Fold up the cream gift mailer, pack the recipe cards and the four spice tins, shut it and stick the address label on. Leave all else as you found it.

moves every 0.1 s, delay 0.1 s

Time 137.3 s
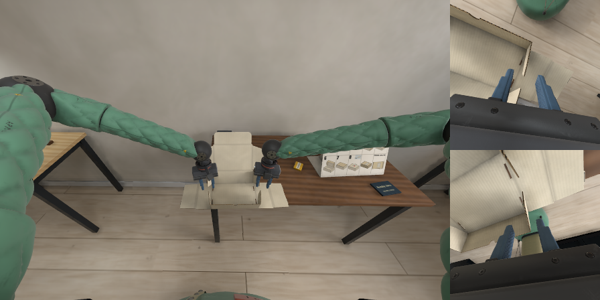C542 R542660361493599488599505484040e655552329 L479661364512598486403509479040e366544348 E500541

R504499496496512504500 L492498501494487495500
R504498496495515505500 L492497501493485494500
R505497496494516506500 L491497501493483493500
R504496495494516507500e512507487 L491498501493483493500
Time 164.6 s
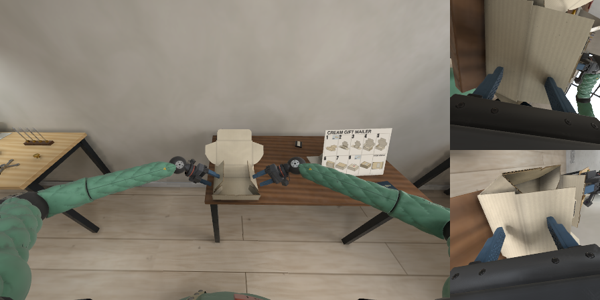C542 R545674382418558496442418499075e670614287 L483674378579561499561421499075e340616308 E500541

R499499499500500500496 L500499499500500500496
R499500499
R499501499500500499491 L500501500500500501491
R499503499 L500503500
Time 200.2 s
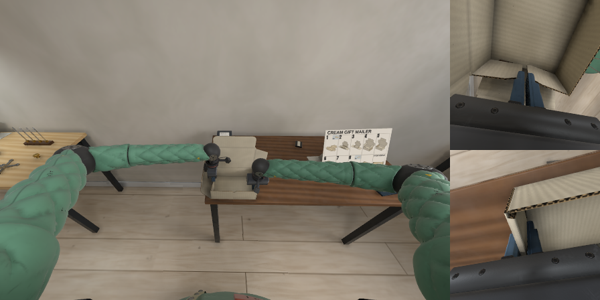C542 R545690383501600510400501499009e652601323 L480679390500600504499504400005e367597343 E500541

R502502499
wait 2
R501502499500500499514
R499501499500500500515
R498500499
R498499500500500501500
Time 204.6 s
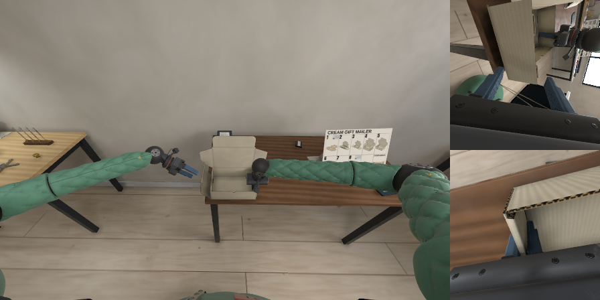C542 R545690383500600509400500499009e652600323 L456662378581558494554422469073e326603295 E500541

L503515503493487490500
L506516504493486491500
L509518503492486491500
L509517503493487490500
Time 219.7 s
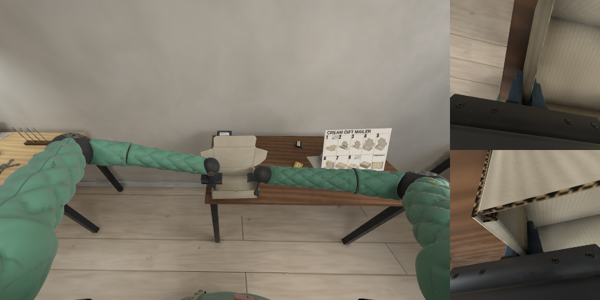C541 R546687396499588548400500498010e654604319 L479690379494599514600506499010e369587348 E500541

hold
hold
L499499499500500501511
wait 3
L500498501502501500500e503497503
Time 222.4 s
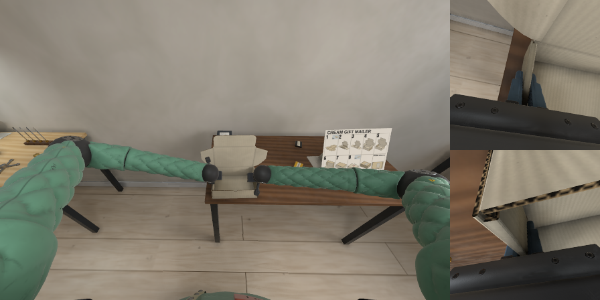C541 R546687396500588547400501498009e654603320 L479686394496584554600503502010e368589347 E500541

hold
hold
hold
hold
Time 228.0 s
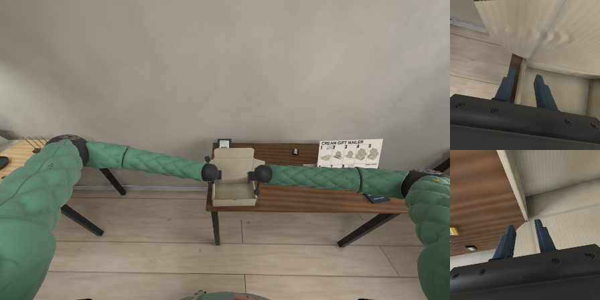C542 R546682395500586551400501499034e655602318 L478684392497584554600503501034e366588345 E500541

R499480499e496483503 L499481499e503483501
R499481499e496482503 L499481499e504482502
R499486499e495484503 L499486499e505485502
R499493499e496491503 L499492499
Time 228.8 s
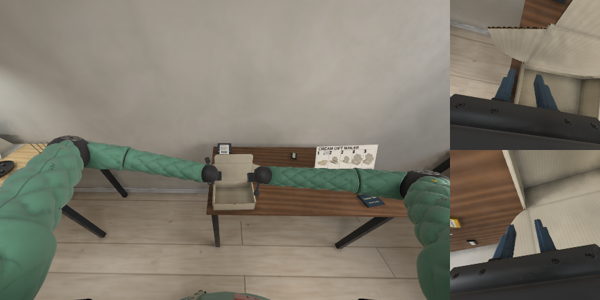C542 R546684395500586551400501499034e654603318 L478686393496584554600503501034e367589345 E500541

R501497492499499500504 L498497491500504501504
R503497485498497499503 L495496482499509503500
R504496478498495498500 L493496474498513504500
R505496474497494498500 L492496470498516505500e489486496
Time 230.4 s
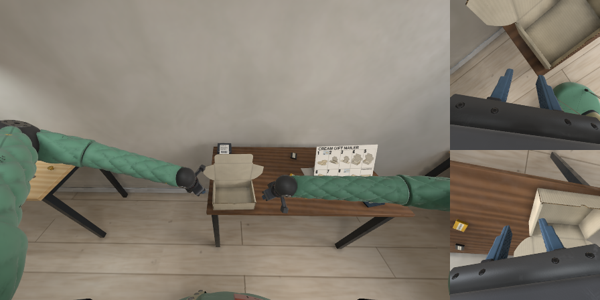C542 R560680364494595532409508459049e673588300 L461680373515592537560521423042e346568334 E500541

R511498482495492498500 L486497494498517505500e492492494
R513497482495492497500 L485496494498517505494e494490495
R513496483496492497500 L487495493498517505500e496488497
R512497482496492498505 L486496492497517505500e496492496
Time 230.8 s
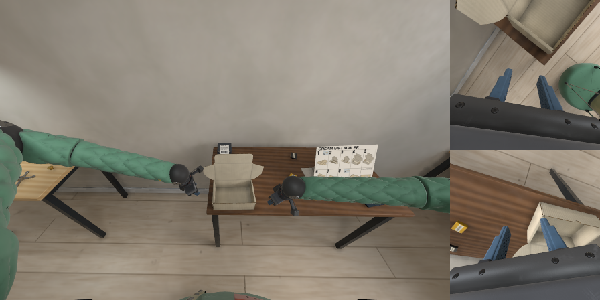C542 R565679357494597525415508448054e677583295 L455679371517594530536523410039e342564330 E500541

R511496482496492498500 L486496493497517505500e493498493
R511497482495492497500 L486497493498517505500e494502493
R512496483495492497500 L485496493498517505500e497496496
R512497483496492497505 L485497493497517506500e497497497
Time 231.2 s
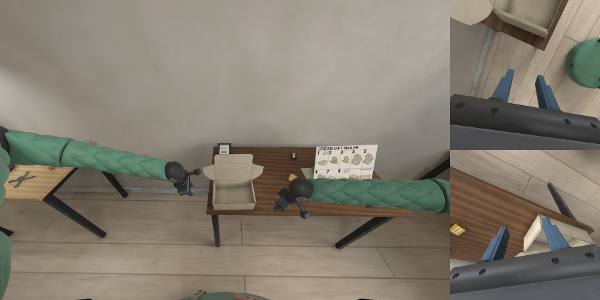C542 R570678350495598517422507438059e680580290 L450678370516596523510521403039e338563326 E500541

R513496482496492497500 L485496493497517506500e496495497
R513497481496492498500 L484497492497517505500e495497495
R512495481496492498500 L484495493498517505500e496495496
R511496482495492497505e503493495 L485496492498517505500e497497498
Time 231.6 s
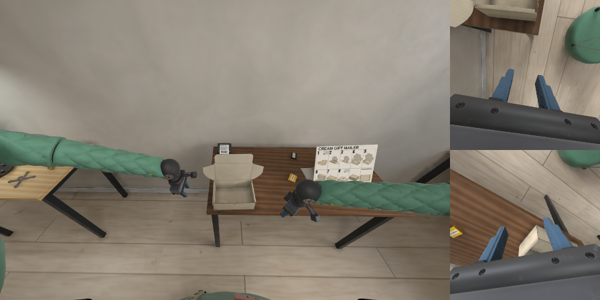C542 R575677343496599511431506428064e684576283 L444676368513598515483517403039e335560323 E500541

R511497483495492497500e503494495 L486497492497517505500e499497499
R512496483496492498500e504492492 L485495495497517505500e500494499
R513497481496492497500 L485497494498517505500e498499498
R512496482496492497505 L485496493498517505500e496505495
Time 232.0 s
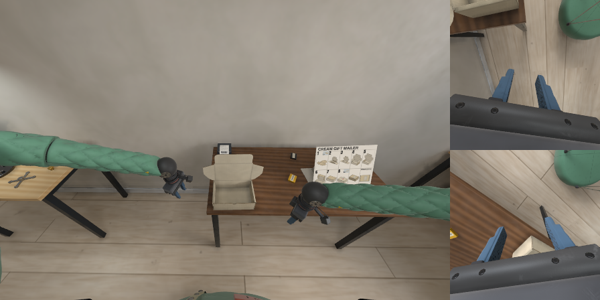C541 R580676336499600504440503420069e686573278 L439675366509599509458512410039e333559321 E500541

R512495483496492498500 L485495493498517506500e498501498
R512496484495492498500 L486495493498516505500
R510497487496494498500 L489496495498513504500
R505498490498496498500 L492498497498508503500
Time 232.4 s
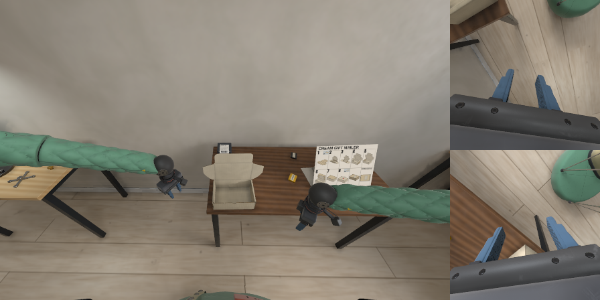C541 R585675330502600498449500414074e688571273 L434672364504600504438506422039e331557319 E500541

R502498495 L496498499499504502500
L498499499
R500499499500500500500
hold
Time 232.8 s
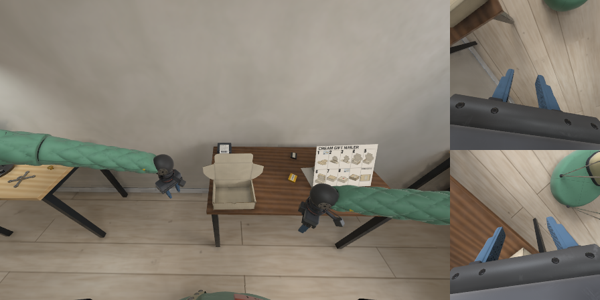C541 R585675329503600498451500413074e688570271 L433672364502600503435504424039e331557319 E500541

hold
hold
hold
L499498498
hold
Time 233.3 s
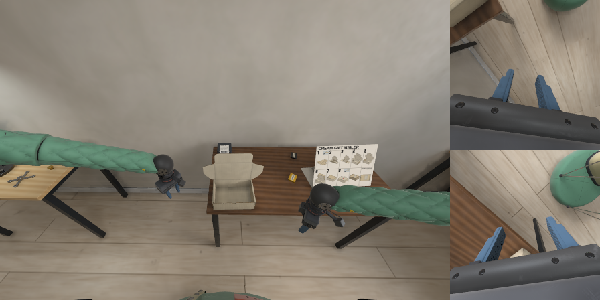C541 R585675329503600498451500413074e688570271 L433672364502600503435504424039e331557319 E500541

hold
hold
L499499499
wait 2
L499499499 B500499501
L498499499 B500498501
L498499499 B500498501
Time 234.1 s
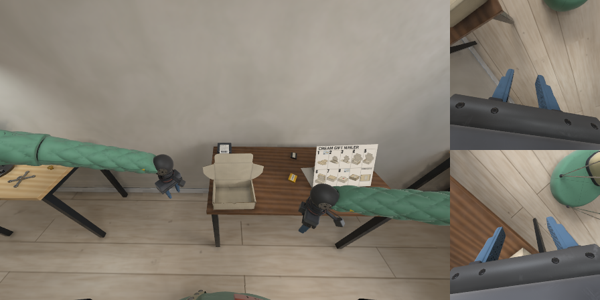C541 R585675329503600498451500413074e689570271 L433672364502600503435504424039e331557319 E500541

L498499499500501500500 B500497501
L498499499 B501497502
L498499500 B501497502
L497499500 B500496502
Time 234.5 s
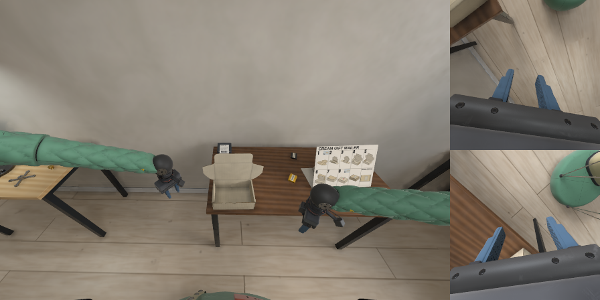C541 R585675329503600498451500413074e689571272 L432672364502600503434504425039e331557318 E500541

L496499499 B500495502
L497499499 B500495502
L497499499501501500500 B500495502
L496499500 B501495503
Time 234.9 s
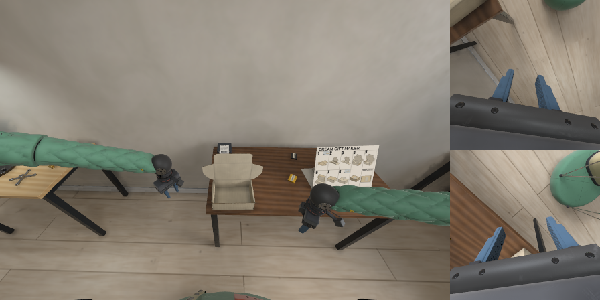C541 R585675329503600498451500413074e689570272 L431672364502600503434504425039e330557317 E500541

L496499500 B501494503
L496499501 B500493503
L496499500500501500500 B500493503
L496498499 B501493503
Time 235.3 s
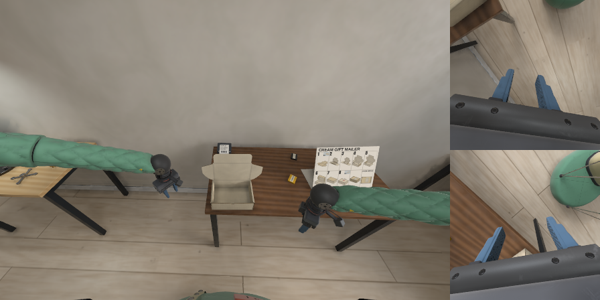C541 R585675329503600498451500413074e689570272 L430672365502600504434504425039e330556316 E500541

L495499499500501500500 B501493504
L495499500 B501492504
L494499501 B500491504
L495499501500501500500 B500491504
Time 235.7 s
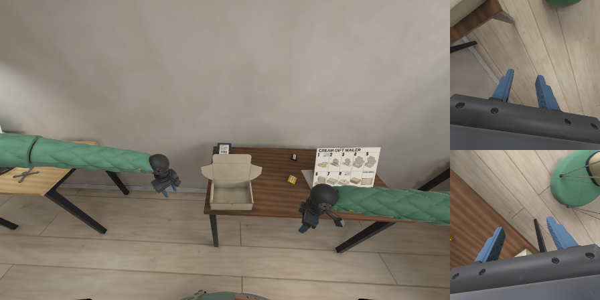C541 R585675329503600498451500413074e689570272 L428672365502600504433504426039e329556315 E500541

L495499500 B501491504
L494499500500501500500 B501491504
L494499501 B501490505
L494499501500501500500 B501489505
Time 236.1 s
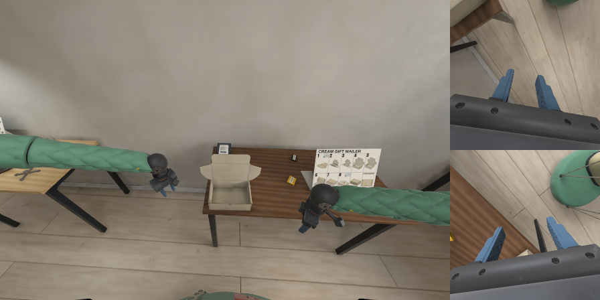C541 R585675329503600498451500413074e689570272 L426672366502600503432504427039e328556313 E500541

L494499501 B501489505
L494499500500501500500 B501489505
L493498500e500497501 B501489505
L493498501500501500500 B501489506
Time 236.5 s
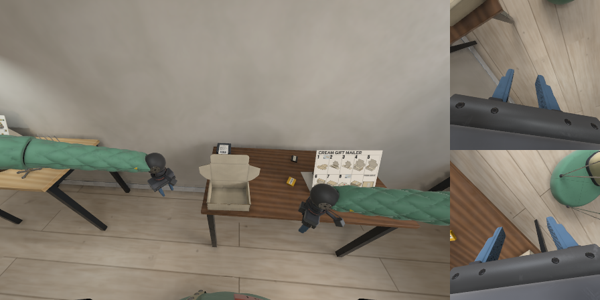C541 R585675329503600498451500413074e689570272 L424672367502600503431504428039e327556311 E500541

L493499501500502500500 B501488506
L492500501 B501487506
L493498502500501500500 B501487506
L494498501 B501488506
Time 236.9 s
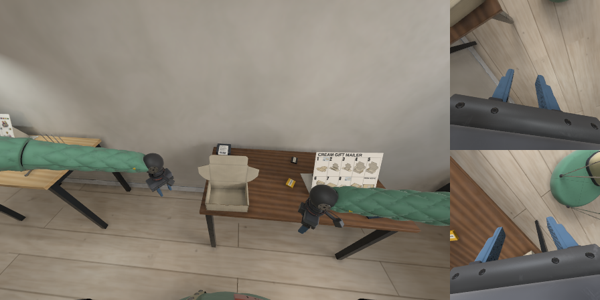C541 R585676329503600498451500413074e689571272 L421673368502600503429504429039e326556310 E500541

L492499501501501500500 B501487506
L492499502501502500500 B501486506
L492499502 B501486506
L492499501500501500500 B501486507
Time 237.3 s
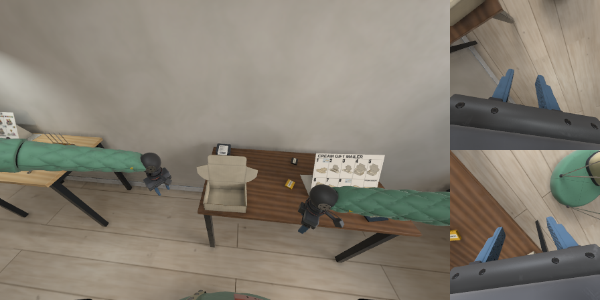C541 R585676329503600498451500413074e689571272 L418673369502600503428504431039e324556308 E500541

L492499501500501500500 B501485507
L492499502500502500500 B501485507
L492498502 B501485507
L492498502500501500500 B501485507
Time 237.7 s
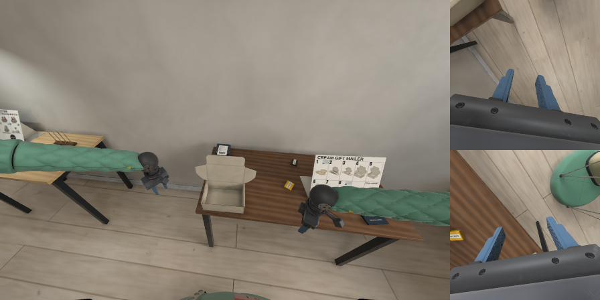C541 R585676329503600498451500413074e689571273 L414673370503600503426504433039e323556306 E500541

L492499502500501500500 B501485507
L491499502500501500500 B501485507
L491499502500502500500 B501484508
L491499503e502497503 B502484508
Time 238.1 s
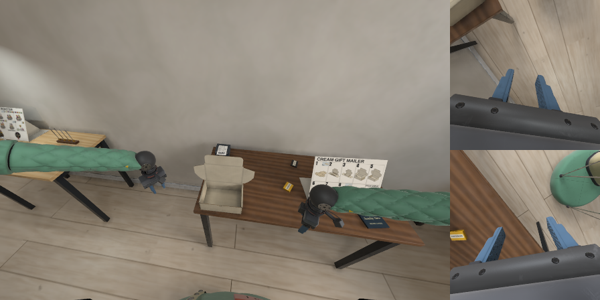C541 R585676329503600498451500413074e689571273 L411673371503600503425504434039e322556303 E500541

L492499502500501500500 B502484507
L492499503500502500500 B501484507
L491499502 B501483508
L491498502500502500500 B501483508
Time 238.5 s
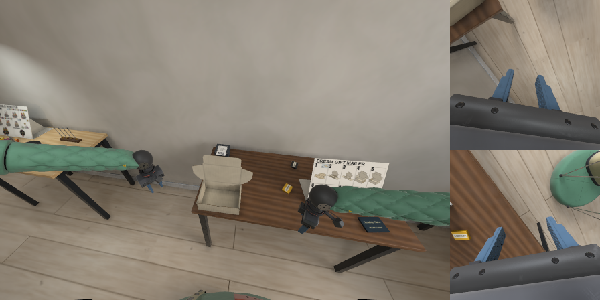C541 R585676329503600498451500413074e689571273 L407674373503600503423504436039e321555302 E500541

L492498502 B501484508
L491499503500501500500 B502483508
L491499503500502500500 B502483508
L491499504 B501483508
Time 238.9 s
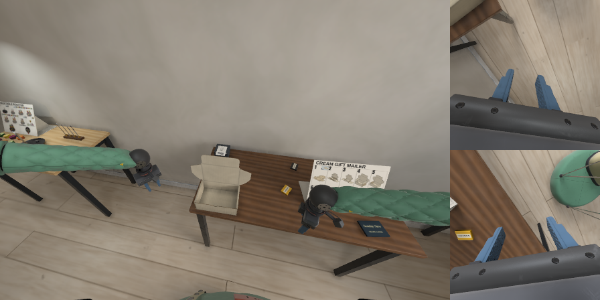C541 R586676329503600498451500413074e689571273 L404674375503600503422504437039e320555301 E500541

L491499504501501500500 B501482508
L491499503501502500500 B502482508
L491498502 B502483508
L491498503500502500500 B501482509
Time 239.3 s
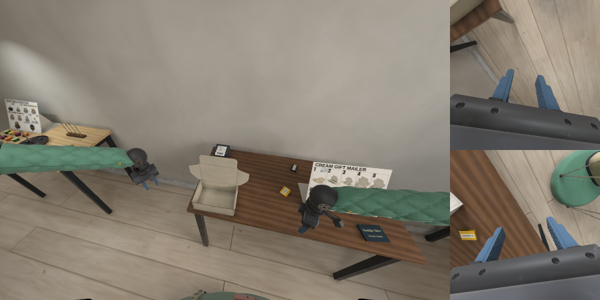C541 R585676329503600498451500413074e689571273 L400674377503600503420504440039e319556299 E500541

L491499504 B501482509
L491499504500501500500 B501483508
L491499504500502500500 B501483508
L491499503 B502482509
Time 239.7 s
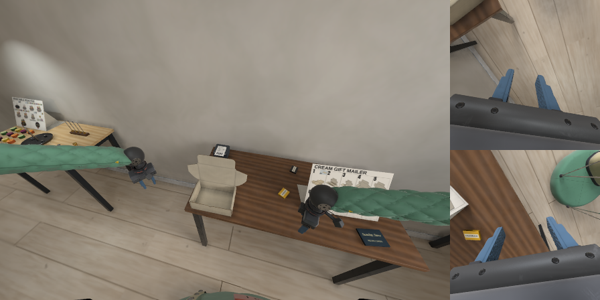C541 R585676329503600498451500413074e689571273 L396674379503600503419504441039e318556297 E500541

L491498503500502500500 B502482509
L491498504e503497505 B501481508
R500499499 L491499504500502500500 B501481508
L492498504 B502482509
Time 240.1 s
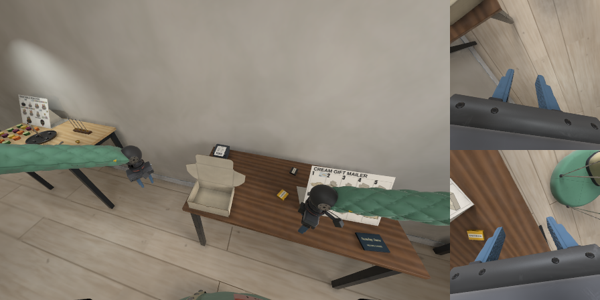C541 R586676329503600498451500413074e690571273 L393673381504600503418504443039e319554296 E500541

L491498504500502501500 B502482509
L491499504 B501482508
L491499504500502500500 B501482508
L491499504 B502482508
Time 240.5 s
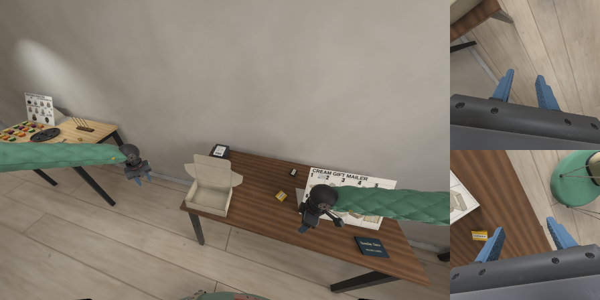C541 R585675329503600498451500413074e689571273 L389673383503600502416504446039e318554296 E500541

L491499504501501500500 B502482509
L492499504500502500500 B501483509
L492499503500502500500 B501483508
L491498504500502500500 B502482508
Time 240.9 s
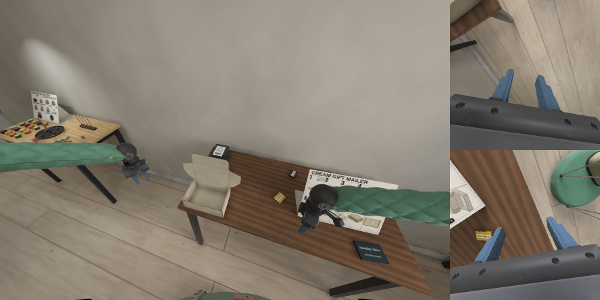C541 R585675329503600498451500413074e689571272 L385673385503600502415504448039e317554295 E500541

L492498504 B502482508
L493499505500502500500 B501482508
L492499504 B501483508
L492498504501501500500 B501483508
